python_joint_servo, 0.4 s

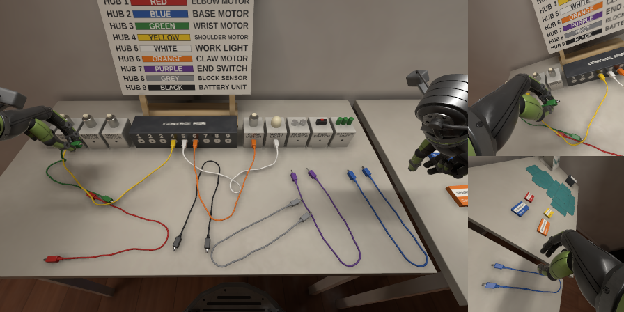R joints 122 71 -129 120 -112 104 -44, 384 -428 145, 3 0 -100, -1 -100 0, 23, tips 15 28 125, 24 66 126, 6 65 126, -10 41 66, -21 39 60. L joints 112 92 -111 118 -106 53 -131, 440 384 162, 6 -27 -96, -97 -23 0, 6, tips 15 -35 125, 25 -55 126, 7 -56 125, -10 -42 56, -22 -42 51. Torso joints 389. Base. Head 0 52. Camera 96 0 551, 62 0 -79, 0 -100 0
right.servo_j([2.135, 1.238, -2.252, 2.099, -1.954, 1.808, -0.768])
right.gripper.move(0.023)
right.move_thumb(0.015, 0.028, 0.125)
right.move_index(0.024, 0.066, 0.126)
right.move_middle(0.006, 0.065, 0.126)
right.move_ring(-0.010, 0.041, 0.066)
right.move_little(-0.021, 0.039, 0.060)
left.servo_j([1.947, 1.607, -1.944, 2.056, -1.843, 0.924, -2.280])
left.gripper.move(0.006)
left.move_thumb(0.015, -0.035, 0.125)
left.move_index(0.025, -0.055, 0.126)
left.move_middle(0.007, -0.056, 0.125)
left.move_ring(-0.010, -0.042, 0.056)
left.move_little(-0.022, -0.042, 0.051)
torso.move(0.389)
base.move(0.000, 0.000, 0.000)
head.move(0.000, 0.906)

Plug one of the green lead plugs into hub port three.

right.gripper.move(0.022)
right.move_index(0.023, 0.066, 0.126)
right.move_middle(0.006, 0.065, 0.125)
left.servo_j([2.037, 1.694, -1.751, 1.997, -1.640, 1.051, -2.189])
left.gripper.move(0.000)
left.move_thumb(0.019, -0.065, 0.112)
left.move_index(0.020, -0.040, 0.119)
left.move_middle(0.005, -0.041, 0.117)
left.move_ring(-0.010, -0.043, 0.056)
left.move_little(-0.021, -0.041, 0.052)
